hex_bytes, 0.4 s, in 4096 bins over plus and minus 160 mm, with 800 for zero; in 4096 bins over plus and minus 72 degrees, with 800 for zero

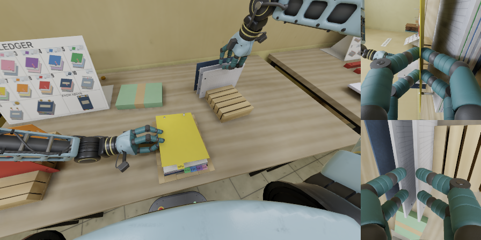R 202 275 490, -10 95 29, 31 31 -90, 12, tips 18 -27 131, 19 1 127, -19 2 127, -19 -27 131. L -70 368 197, 97 4 22, -2 99 -11, 0, tips 18 5 130, 19 -6 130, -19 -6 130, -19 5 130. Base. Camera 445, 0 80 59, 100 0 0

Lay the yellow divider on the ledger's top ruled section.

800800800800800800E4C8008008008008008008008008008008008008057F58077DE7FE7D9FFF800800800800800800800800800800800800800800800
